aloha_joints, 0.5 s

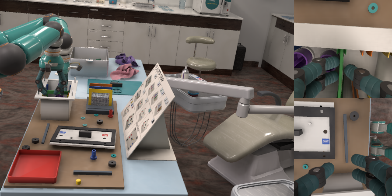R joints 136 65 -79 112 -58 93 78, 400 -102 199, -4 2 -100, -100 0 4, 24, tips 0 -21 145, 12 20 147, -12 20 146. L joints 127 62 -83 115 -70 89 -11, 425 111 116, -1 5 -100, 1 -100 -5, 7, tips 0 11 145, 12 -13 146, -12 -14 146. Torso joints 405. Base. Camera 571 -1431 720, 14 92 -37, 99 -11 10
[2.213, 1.086, -1.445, 1.999, -1.230, 1.546, -0.188, 0.05, 0.000, 0.011, 0.145, 0.012, -0.013, 0.146, -0.012, -0.014, 0.146, 2.366, 1.131, -1.387, 1.956, -1.020, 1.619, 1.360, 0.19, 0.000, -0.021, 0.145, 0.012, 0.020, 0.147, -0.012, 0.020, 0.146, 0.405, 0.000, 0.000, 0.000]

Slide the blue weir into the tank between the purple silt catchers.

[2.221, 1.104, -1.411, 1.792, -1.210, 1.648, -0.386, 0.11, 0.000, 0.016, 0.145, 0.012, -0.016, 0.146, -0.012, -0.016, 0.146, 2.366, 1.131, -1.388, 1.955, -1.020, 1.619, 1.359, 0.19, 0.000, -0.021, 0.145, 0.012, 0.020, 0.147, -0.012, 0.020, 0.146, 0.405, 0.000, 0.000, 0.000]
